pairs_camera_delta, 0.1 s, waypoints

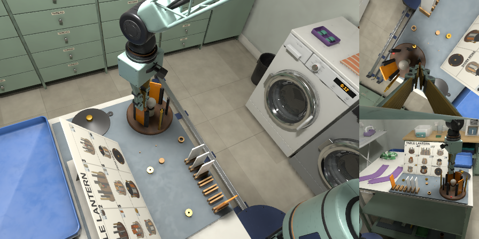R -144 -59 878, -15 56 82, -58 62 -53, 2. Camera 1686, 15 -56 -82

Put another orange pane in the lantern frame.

position x=+0 y=+0 z=-1 rotation rx=+0.0 ry=-0.4 rz=-0.5 grip=+14
